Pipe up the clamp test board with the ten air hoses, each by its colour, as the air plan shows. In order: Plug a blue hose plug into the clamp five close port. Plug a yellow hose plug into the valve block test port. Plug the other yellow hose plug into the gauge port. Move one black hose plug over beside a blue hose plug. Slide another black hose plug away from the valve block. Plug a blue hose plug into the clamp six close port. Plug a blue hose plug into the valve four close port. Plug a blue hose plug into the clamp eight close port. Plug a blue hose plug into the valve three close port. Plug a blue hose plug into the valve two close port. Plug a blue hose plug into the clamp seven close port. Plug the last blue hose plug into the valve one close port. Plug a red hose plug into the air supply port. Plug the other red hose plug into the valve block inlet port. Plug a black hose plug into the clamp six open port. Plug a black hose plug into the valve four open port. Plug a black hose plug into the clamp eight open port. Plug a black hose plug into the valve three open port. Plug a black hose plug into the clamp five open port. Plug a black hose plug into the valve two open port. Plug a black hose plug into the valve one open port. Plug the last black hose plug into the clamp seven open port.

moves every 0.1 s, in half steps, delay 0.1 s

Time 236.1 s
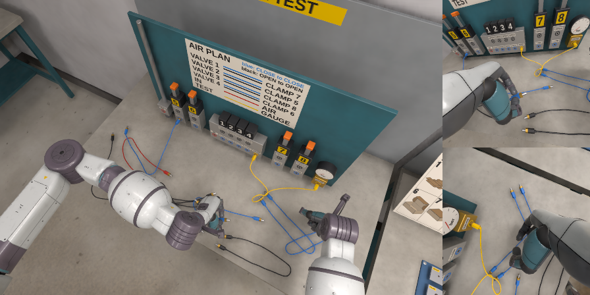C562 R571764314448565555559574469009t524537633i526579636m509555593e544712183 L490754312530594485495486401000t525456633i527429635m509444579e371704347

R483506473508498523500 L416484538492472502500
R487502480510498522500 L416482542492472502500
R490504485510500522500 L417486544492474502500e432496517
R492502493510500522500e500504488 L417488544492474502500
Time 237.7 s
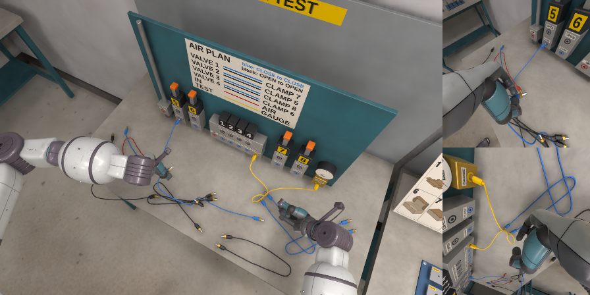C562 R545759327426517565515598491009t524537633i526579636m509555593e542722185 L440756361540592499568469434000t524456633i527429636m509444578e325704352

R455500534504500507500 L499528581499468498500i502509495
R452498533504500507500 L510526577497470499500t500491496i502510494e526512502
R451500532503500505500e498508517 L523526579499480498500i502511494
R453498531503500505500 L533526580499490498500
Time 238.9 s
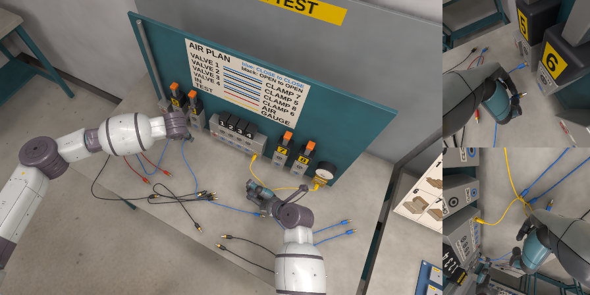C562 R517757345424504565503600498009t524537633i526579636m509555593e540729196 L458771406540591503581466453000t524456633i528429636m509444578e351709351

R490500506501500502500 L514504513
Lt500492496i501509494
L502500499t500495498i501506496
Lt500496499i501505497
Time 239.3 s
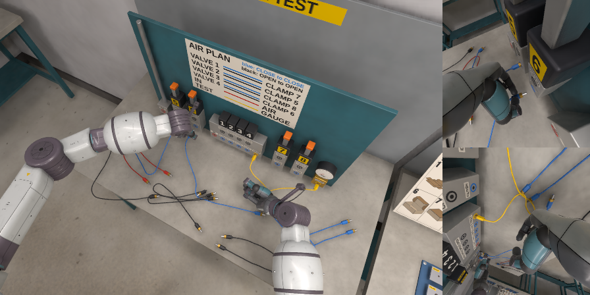C562 R516757346424503565503600498009t524537633i526579636m509555593e539730196 L459772407541591504581466453000t524456633i527429636m509444578e354709350

hold
hold
Lt500496498
hold
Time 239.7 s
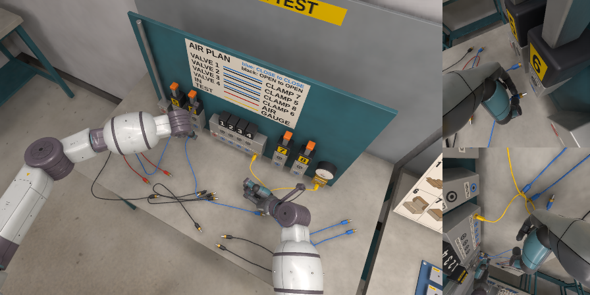C562 R516757346424503565503600498009t524537633i526579636m509555593e539730196 L460772407541591504581466453000t524456634i528429636m509444578e354709350

hold
hold
hold
L500500509498496501500
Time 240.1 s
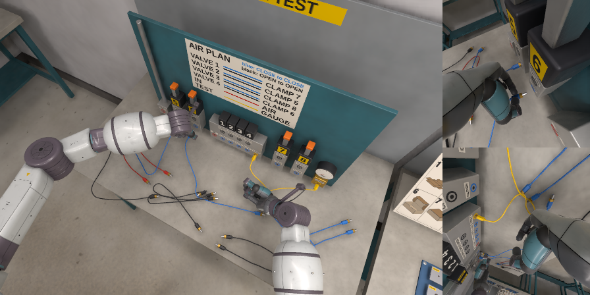C562 R516757346424503565503600498009t524537633i526579636m509555593e539730196 L460772407541591504581466453000t524456633i528429636m509444578e353709350

L501500518498492501500
L503500521
L505500518i501506496
L505500513
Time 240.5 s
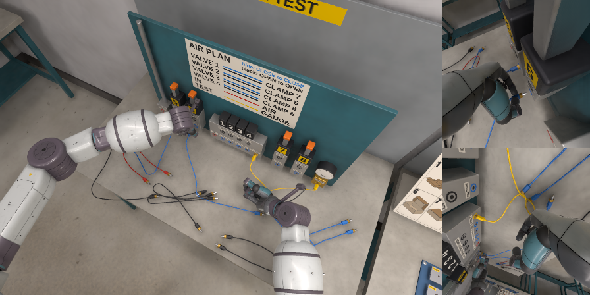C562 R516757346424503565503600498009t524537633i526579636m509555593e539730196 L460772411540591505583466456000t524456633i528429636m509444578e357709350

L505498509
L503498505i501505497
L503498505
L503500505
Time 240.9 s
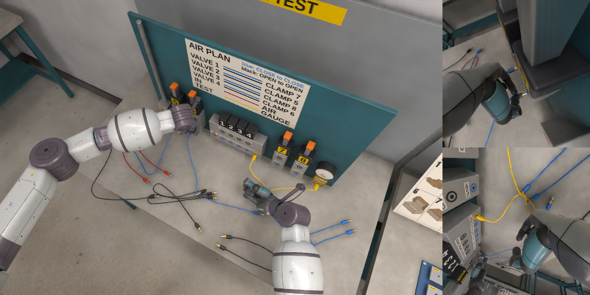C562 R516757346424503565503600498009t524537633i526579636m509555593e539730196 L461771412540591505583466456000t524456633i528429636m509444578e358709350

L503500505
hold
hold
hold
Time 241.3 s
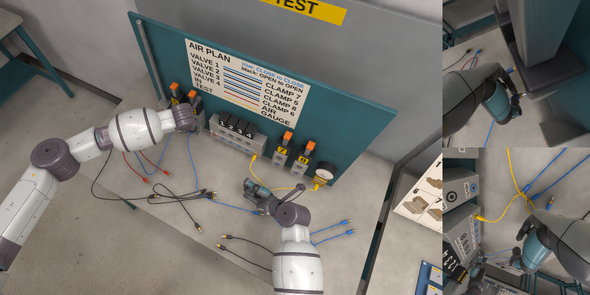C562 R516757346424503565503600498009t524537633i526579636m509555593e539730196 L461771413540591505583466456000t524456633i528429636m509444578e359709349

hold
hold
hold
hold
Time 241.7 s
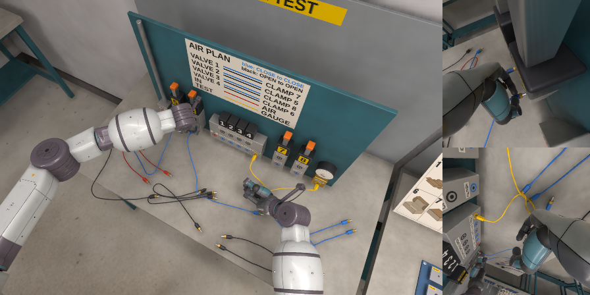C562 R516757346424503565503600498009t524537633i526579636m509555593e539730196 L461771413540591505583466456000t524456633i528429636m509444578e359709349

hold
hold
hold
L502500503500498500500
L505500504502498499500t501493497i501508495m500500501
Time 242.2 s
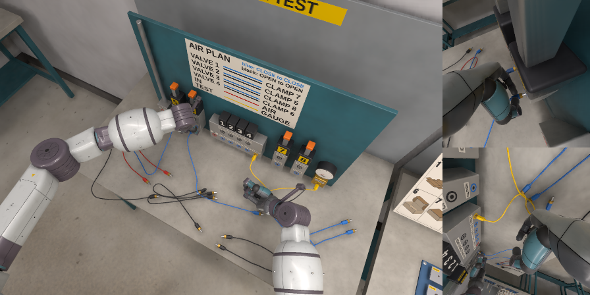C562 R516757346424503565503600498009t524537633i526579636m509555593e539730196 L461772413540591505583466456000t524456633i528429636m509444578e359709349

Lt502491496i501510494
L503500505503500498500t503489495i502512493
R500500500 L504500507t503487494i503513492
L506500510t503485493i503515491
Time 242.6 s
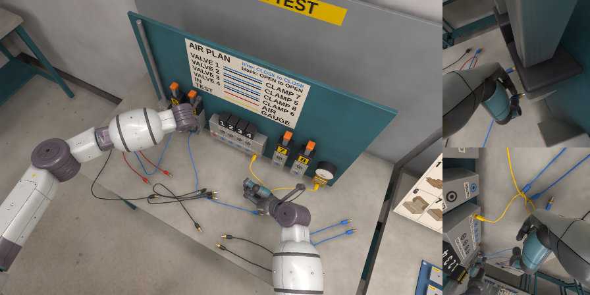C562 R516757346424503565503600498009t524537633i526579636m509555593e539730196 L462771414541591507583466456000t523456633i527429635m509444579e359709349

L507500512t503483492i503517490
L508498514t504482491i504518488
L507500517
L508500518m500500499
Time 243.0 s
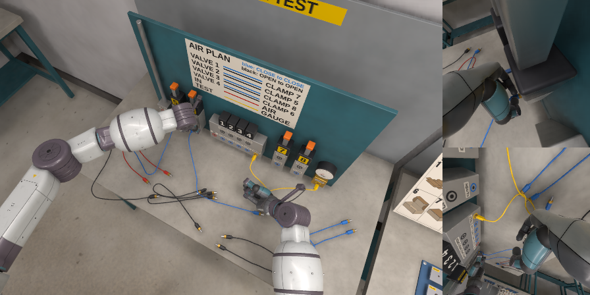C562 R516757346424503565503600498009t524537633i526579636m509555593e539730196 L463771415541591507583466456000t522455633i527429636m509444579e361709349

hold
Lt505482490i504518489
L503500510
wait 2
L502502508
L500502504e501492502
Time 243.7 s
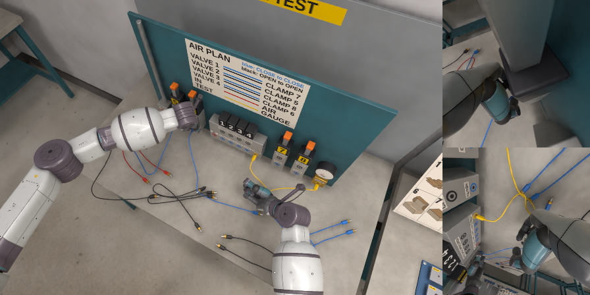C562 R516757346424503565503600498009t524537633i526579636m509555593e539730196 L463771416541591507583466456000t521455633i527429636m509444578e362709349

Re502492499 L498502501
L496502497
hold
hold
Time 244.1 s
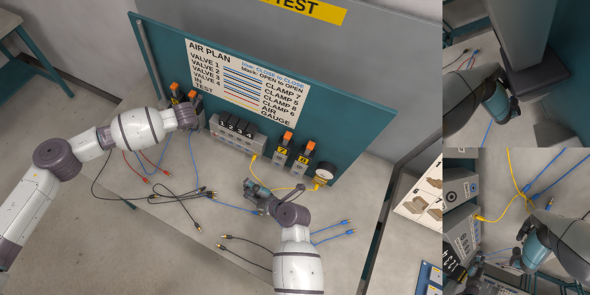C562 R516757346424503565503600498009t524537633i526579636m509555593e540729196 L463772416541591507583466456000t522455633i527429636m509444578e361708349

hold
Lt503486493i503514492
Lt501495498i501505498
Lt500501500i500499500
hold
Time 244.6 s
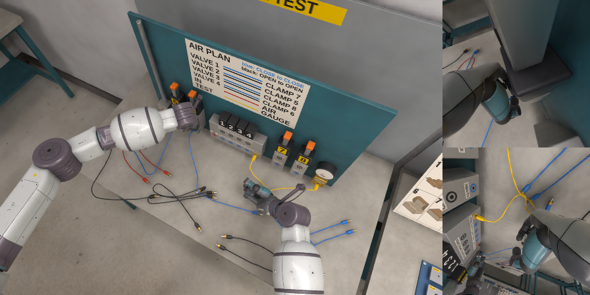C562 R516757346424503565503600498009t524537633i526579636m509555593e540729196 L463772416541591507583466456000t522456633i527429636m509444578e361708349

Lt500501500i499498500
Lt500501500
Lt500503500i500497500
Lt500507500i499493500m500501504
Lt501508500i499494499m500502508
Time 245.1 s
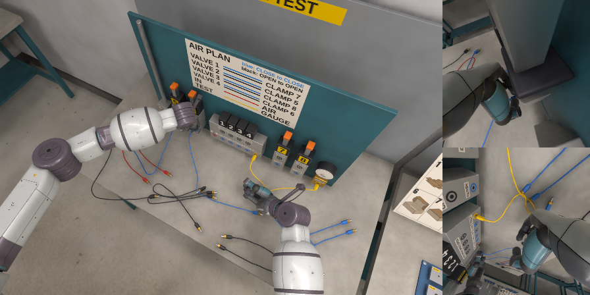C562 R516757346424503565503600498009t524537633i526579636m509555593e540729196 L463772416541591507583466456003t523459633i527426636m509444578e361708349

Lt501504500m500501511
Lt501499500m500501509
Lm500499506
hold
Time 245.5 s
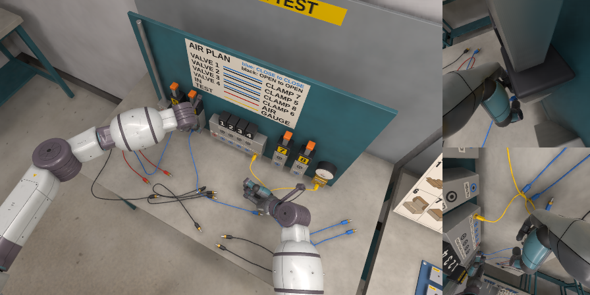C562 R516757346424503565503600498009t524537633i526579636m509555593e540729196 L463772416541591507583466456009t523463633i526421635m509446590e361708349

Lm500499502
hold
L499498498
L494488497
L488478495
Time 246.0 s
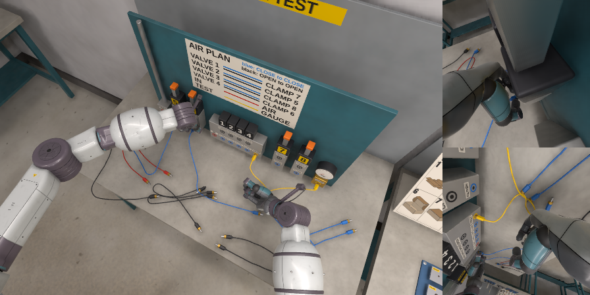C562 R516757346424503565503600498009t524537633i526579636m509555593e540729196 L463771415541591507583466456008t524462633i526421635m509445593e360708349

L480470488
L472470479
L468470472
L471474468
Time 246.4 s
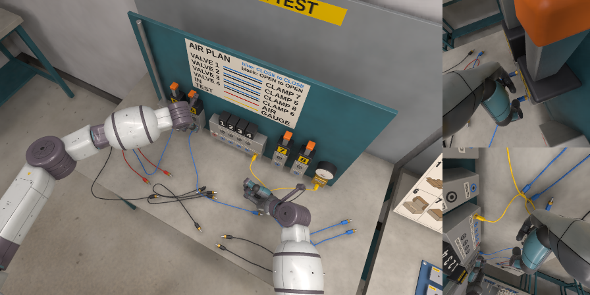C562 R516757346424503565503600498009t524537633i526579636m509555593e540729196 L458766412541591507583466456008t524462633i526421635m509445593e353706351

L481484478
L493494492
hold
hold
